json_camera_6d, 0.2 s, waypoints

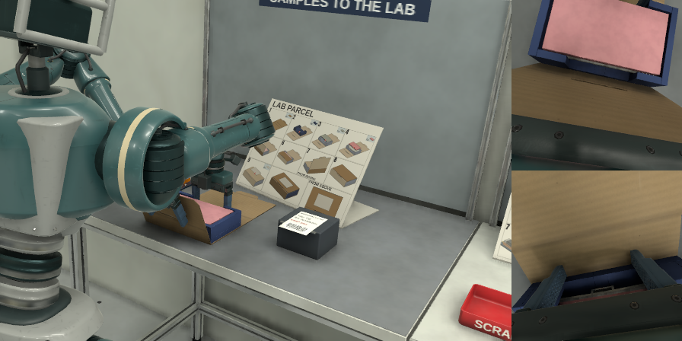R -126 111 1572, -5 94 35, 84 23 -49, 95. L -224 113 1406, 21 69 69, 84 23 -49, 95. Base. Camera 665, 6 -94 -34
{"right": {"position": [-0.126, 0.111, 1.572], "rotation": [0.538, -0.266, 0.800, 0.841, 0.229, -0.489], "gripper": 0.095}, "left": {"position": [-0.224, 0.113, 1.406], "rotation": [0.501, -0.683, 0.531, 0.838, 0.231, -0.494], "gripper": 0.095}, "base": [0.000, 0.000, 0.000]}

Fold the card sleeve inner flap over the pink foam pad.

{"right": {"position": [-0.127, 0.117, 1.572], "rotation": [0.535, -0.258, 0.804, 0.843, 0.229, -0.487], "gripper": 0.095}, "left": {"position": [-0.221, 0.113, 1.409], "rotation": [0.498, -0.690, 0.525, 0.838, 0.226, -0.497], "gripper": 0.095}, "base": [0.000, 0.000, 0.000]}
